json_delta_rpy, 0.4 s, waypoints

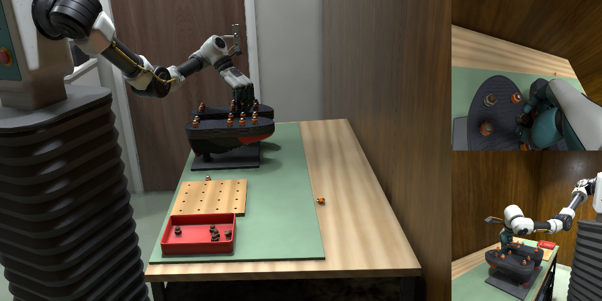R 544 -323 964, 0 0 -100, -23 -97 0, 12, tips 15 27 124, 15 66 125, 6 43 74, -10 40 66, -22 39 60. Base. Camera -792 -1070 1439, 78 49 -38, 50 -86 -9

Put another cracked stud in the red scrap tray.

{"arm": {"position": {"x": 0.0, "y": 0.2, "z": -0.2}, "rotation": {"roll": 0.0, "pitch": -0.1, "yaw": 0.0}, "grip": 0.07, "thumb": {"thumb_x": 1.0, "thumb_y": 5.0, "thumb_z": 0.0}, "index": {"index_x": 0.0, "index_y": -3.0, "index_z": 0.0}, "middle": {"middle_x": -0.1, "middle_y": 0.4, "middle_z": -0.5}, "ring": {"ring_x": -0.1, "ring_y": 0.4, "ring_z": -0.5}, "little": {"little_x": 0.2, "little_y": 0.2, "little_z": -0.7}}, "base": {"forward": 0.1, "left": 0.0, "turn_left": 0.0}}
